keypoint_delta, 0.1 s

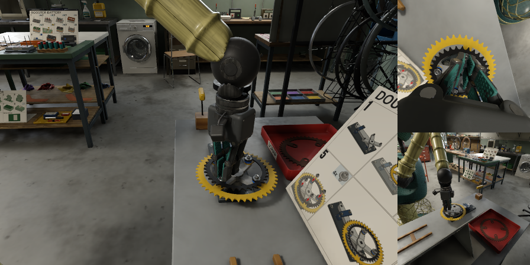R 64 343 459, -1 100 1, -74 -1 67, 8. Base. Camera 1312, 0 48 87, 100 0 0

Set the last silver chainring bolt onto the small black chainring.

R504500494488500494514501501 B500500500
